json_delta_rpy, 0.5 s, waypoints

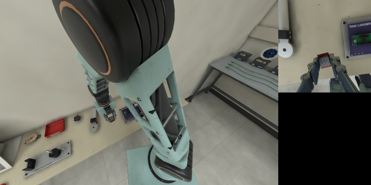R 314 253 98, 0 1 -100, 41 -91 -1, 29. Base. Camera -2 121 673, 66 -12 -74, -18 -98 0

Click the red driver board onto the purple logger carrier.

{"arm": {"position": {"x": 61.5, "y": -175.4, "z": -6.9}, "rotation": {"roll": -0.5, "pitch": 0.0, "yaw": -5.0}, "grip": 0.01}, "base": {"forward": -0.1, "left": 0.1, "turn_left": 0.0}}
